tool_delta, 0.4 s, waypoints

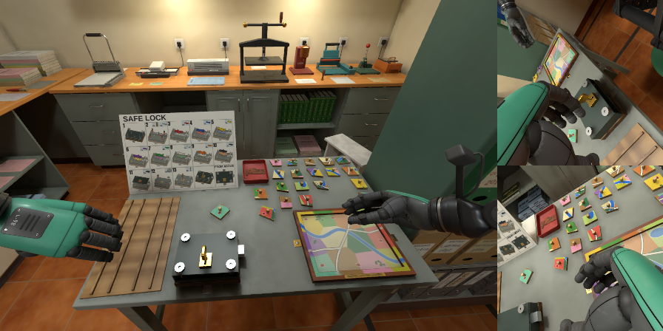R 226 367 291, -88 48 5, 28 43 86, 50, tips 15 14 124, 21 79 125, 4 79 125, -13 79 122, -28 82 110. L -276 344 189, -4 95 32, -100 -6 6, 49, tips 15 -15 124, 21 -79 125, 4 -79 125, -13 -79 121, -28 -81 110. Base. Head 0 36. Camera 1397, 0 63 78, 100 0 0

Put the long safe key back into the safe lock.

done
